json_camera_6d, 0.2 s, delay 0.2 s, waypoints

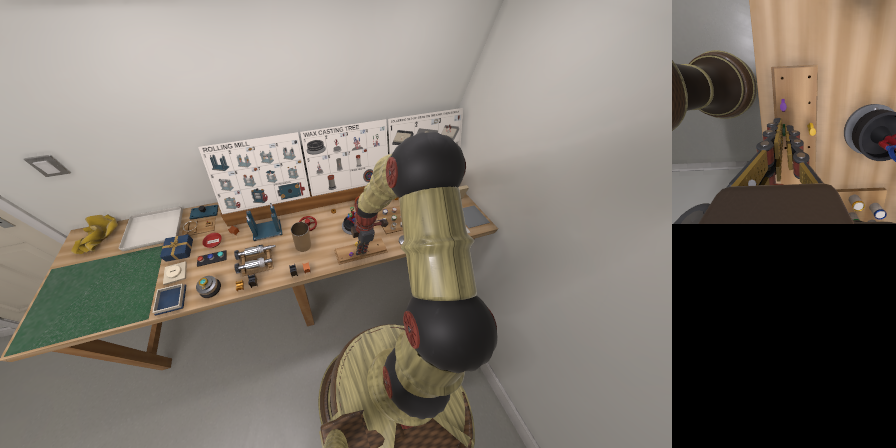R 107 112 976, 0 62 79, -27 -76 59, 4. Camera 890, 0 -62 -79
{"arm": {"position": [0.107, 0.112, 0.976], "rotation": [-0.962, 0.216, -0.169, -0.274, -0.757, 0.593], "gripper": 0.004}}

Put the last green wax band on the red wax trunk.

{"arm": {"position": [0.107, 0.087, 0.959], "rotation": [-0.962, 0.214, -0.171, -0.274, -0.753, 0.598], "gripper": 0.000}}
